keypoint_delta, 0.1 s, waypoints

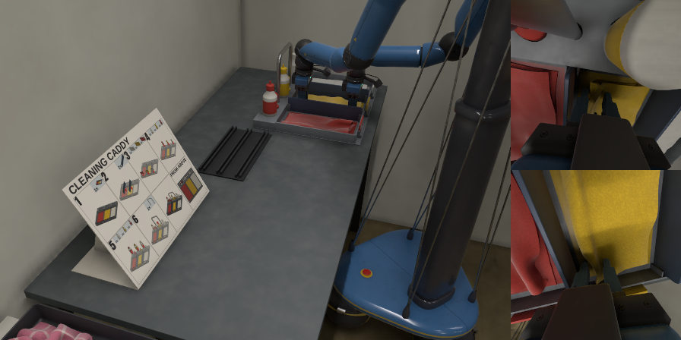R 379 853 1700, 3 99 10, 32 -11 94, 27. L 192 852 1764, 3 99 10, 32 -10 94, 27. Base. Camera 1708, 0 56 83, 100 0 0

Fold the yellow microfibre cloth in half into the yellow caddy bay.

R499501499502500503502499502 L500500500501500500501500500 B500500500
